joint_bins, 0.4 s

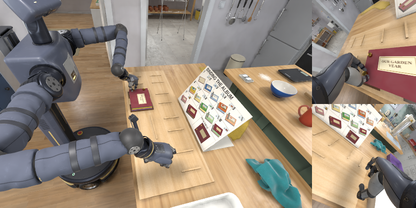R joints 27 99 -30 105 89 -49 13, 478 -499 159, 0 0 -100, 100 1 0, 32, tips 16 15 108, 15 80 109, 6 44 75, -10 40 66, -21 39 60. L joints 95 18 -111 120 61 -100 142, 440 72 54, 0 0 -100, -78 -62 0, 4, tips 15 -33 125, 16 -60 126, 6 -44 68, -10 -42 60, -21 -40 55. Torso joints 633. Base. Camera 369 -740 725, 21 68 -71, 97 -22 7

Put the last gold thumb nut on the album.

128 128 129 128 128 127 128 87 128 128 128 128 128 128 128 128 128 128 128 128 128 128 128 142 154 109 156 83 183 53 0 128 128 128 128 128 128 128 128 128 128 128 128 128 128 128 127 128 128 128
